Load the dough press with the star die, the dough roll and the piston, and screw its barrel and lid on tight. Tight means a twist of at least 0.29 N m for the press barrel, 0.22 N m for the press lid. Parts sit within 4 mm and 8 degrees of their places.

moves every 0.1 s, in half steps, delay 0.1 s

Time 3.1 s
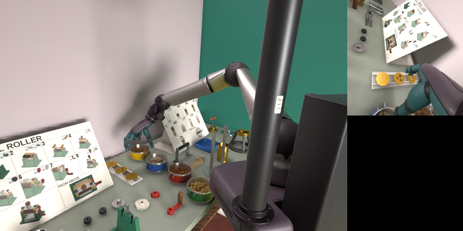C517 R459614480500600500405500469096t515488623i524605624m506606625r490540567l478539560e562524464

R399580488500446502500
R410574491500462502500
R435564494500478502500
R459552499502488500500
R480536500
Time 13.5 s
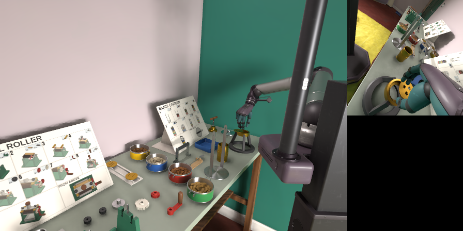C517 R609611557500600500424500435036t515520624i524571625m506572625r490540566l479539559e677530511

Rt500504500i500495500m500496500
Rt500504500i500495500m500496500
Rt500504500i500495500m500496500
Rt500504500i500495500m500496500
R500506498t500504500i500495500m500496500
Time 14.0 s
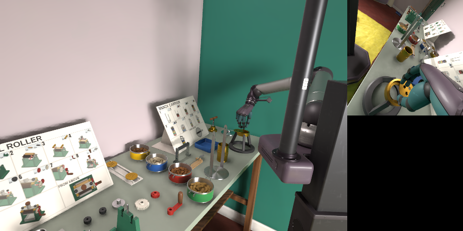C517 R609611557500600500424500435025t515525624i524564625m506566625r490540566l479539559e677530512

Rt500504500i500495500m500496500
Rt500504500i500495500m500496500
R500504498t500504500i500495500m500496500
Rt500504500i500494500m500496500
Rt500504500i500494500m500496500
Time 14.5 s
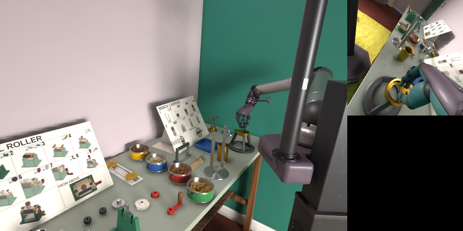C517 R609611557500600500424500435011t515531624i524556626m506560625r490540566l479539559e677530512

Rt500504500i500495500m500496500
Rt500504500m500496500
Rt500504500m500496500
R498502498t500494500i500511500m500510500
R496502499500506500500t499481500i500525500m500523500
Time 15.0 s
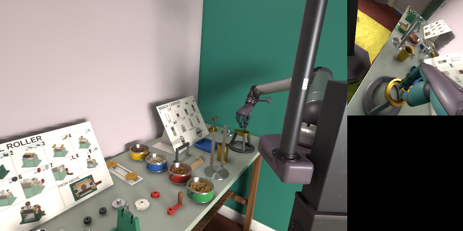C517 R609611557500600500424500435003t516536624i524552626m506556625r490540566l479539559e677530512

R490504500500514500500t499469500i501538500m500529500
R488504501500526500500t500474500i500528500m500524501
R488506501500534500500i499516499m500515500
R488504503500542500500i499505499
R488504503500544500500
